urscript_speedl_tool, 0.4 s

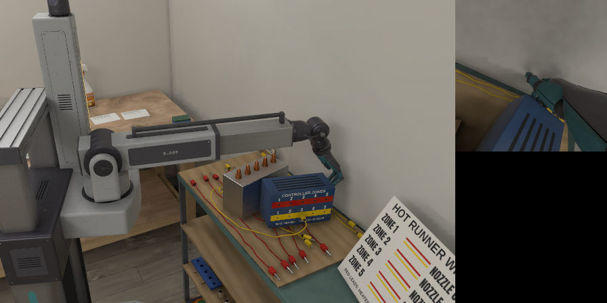R 353 896 1413, -30 95 -8, 92 31 23, 0, tips 64 96 80, 24 89 110, 5 93 116, -14 87 111, -33 77 96. Base. Camera 1884, 1 48 88, 100 -1 0

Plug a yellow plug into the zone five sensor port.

speedl(in_tool([0.000, -0.003, 0.006, 0.00, 0.00, 0.00]), a=5)
rq_move(255)
set_thumb([0.000, 0.000, 0.000])
set_index([0.000, 0.000, 0.000])
set_middle([0.000, 0.000, 0.000])
set_ring([0.000, 0.000, 0.000])
set_little([0.000, 0.000, 0.000])
set_base([0.000, 0.000, 0.000])
